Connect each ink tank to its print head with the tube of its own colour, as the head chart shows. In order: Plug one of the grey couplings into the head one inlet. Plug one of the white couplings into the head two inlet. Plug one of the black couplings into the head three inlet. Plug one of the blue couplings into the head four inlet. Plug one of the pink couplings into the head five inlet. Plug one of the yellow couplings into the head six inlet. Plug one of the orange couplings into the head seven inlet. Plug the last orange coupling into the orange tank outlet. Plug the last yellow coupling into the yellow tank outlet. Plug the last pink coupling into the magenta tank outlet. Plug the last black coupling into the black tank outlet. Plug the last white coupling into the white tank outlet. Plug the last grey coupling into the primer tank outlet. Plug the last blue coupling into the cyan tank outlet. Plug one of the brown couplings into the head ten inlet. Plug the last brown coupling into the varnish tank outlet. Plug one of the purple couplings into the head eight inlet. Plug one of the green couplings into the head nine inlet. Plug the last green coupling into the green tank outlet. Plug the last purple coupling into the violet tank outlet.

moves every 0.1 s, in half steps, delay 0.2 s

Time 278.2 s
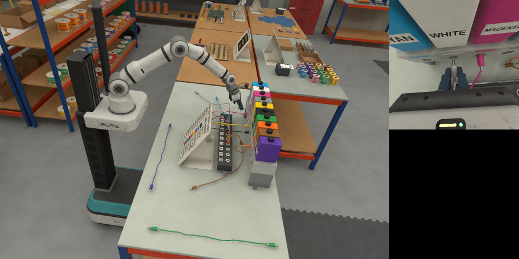C538 R594731609549587494488500401013e488629600

R506498500
R506500498
R504500498
R504500500
R508500500
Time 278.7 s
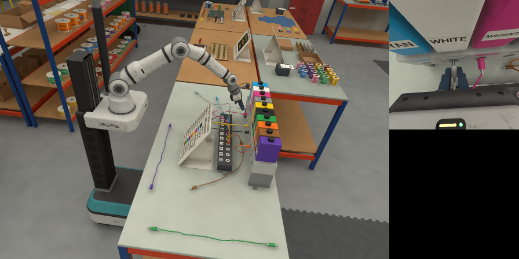C538 R596731609550587494488500401014e489631599

R508500500
R508502500
R508502500
R508502500
R510502500
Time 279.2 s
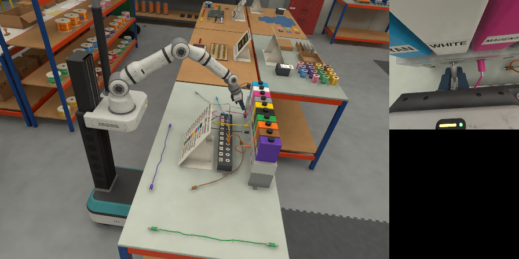C538 R597731608549587494487500401013e489632599

R510502500
R512502498
R514502498
R514502498
R514502498
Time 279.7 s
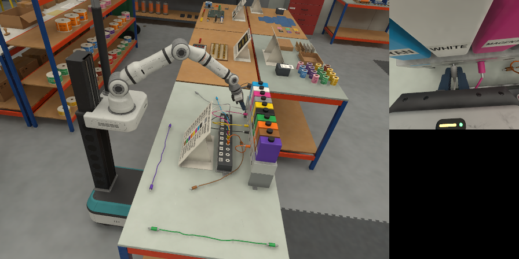C538 R598731608549587494488500401013e490633599

R512502498
hold
hold
R506502500
R504502500
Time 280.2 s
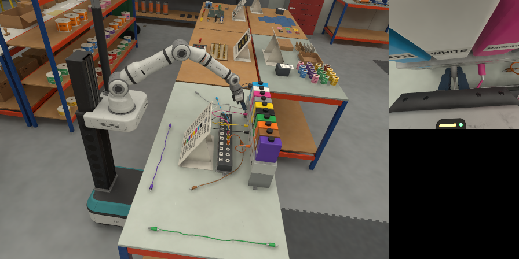C538 R599731608549587494488500401013e490634599

R500502500
R496500500
hold
hold
R496500500500500500517
